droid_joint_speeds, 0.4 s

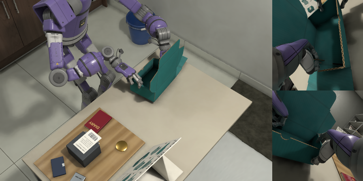R joints 57 40 -64 125 -18 -83 76, 503 -114 876, 47 -6 -88, 88 -10 47, 64, tips 15 7 125, 25 86 125, 6 87 125, -10 40 66. L joints 62 25 -36 92 43 -71 -22, 568 95 832, 13 14 -98, -59 81 4, 0, tips 13 -34 108, 20 -47 104, 7 -45 61, -10 -44 55. Torso joints 425. Base. Camera 1220 -1008 2246, -39 49 -78, 80 60 -3

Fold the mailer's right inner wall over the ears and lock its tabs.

[0.13, -0.11, 0.17, -0.12, 0.66, -0.16, -0.22, 0.40, 0.000, 0.005, -0.001, -0.003, -0.001, 0.001, 0.000, -0.004, 0.001, 0.000, 0.000, 0.000, 0.00, 0.00, 0.00, 0.00, 0.01, 0.00, -0.01, 1.00, 0.000, 0.000, 0.000, 0.000, 0.000, 0.000, 0.000, 0.000, 0.000, 0.000, 0.000, 0.000, 0.000, 0.000, -0.001, -0.002]
